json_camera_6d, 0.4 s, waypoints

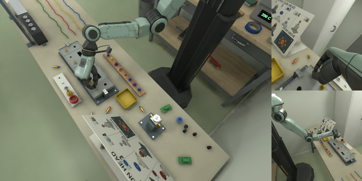R -227 -30 799, 11 60 79, -52 72 -47, 0, tips 21 44 148, 21 70 150, 8 55 76, -13 52 68. Camera 799, 4 -47 -88
{"arm": {"position": [-0.227, -0.030, 0.799], "rotation": [0.849, 0.359, -0.386, -0.516, 0.716, -0.469], "gripper": 0.000, "thumb": [0.021, 0.044, 0.148], "index": [0.021, 0.070, 0.150], "middle": [0.008, 0.055, 0.076], "ring": [-0.013, 0.052, 0.068]}}

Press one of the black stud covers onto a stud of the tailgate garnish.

{"arm": {"position": [-0.226, -0.025, 0.811], "rotation": [0.850, 0.354, -0.389, -0.516, 0.709, -0.481], "gripper": 0.000, "thumb": [0.023, 0.059, 0.143], "index": [0.024, 0.055, 0.144], "middle": [0.008, 0.054, 0.076], "ring": [-0.013, 0.052, 0.068]}}
